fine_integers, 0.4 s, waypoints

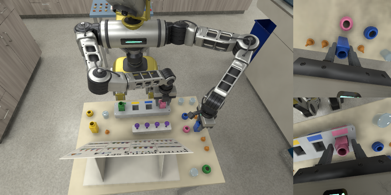R 269 143 900, 0 0 -100, -2 100 0, 52. L 405 314 893, 0 0 -100, -100 3 0, 32. Base. Camera 747 8 1614, -59 6 -81, 7 100 2
26855,14269,89970,-377,31392,58,5188,40516,31381,89264,21906,-22515,52,3166,0,0,0

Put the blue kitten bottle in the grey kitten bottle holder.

27268,12897,93703,-377,31388,53,5166,40487,31221,90225,21905,-22510,57,2468,2,-1,-2
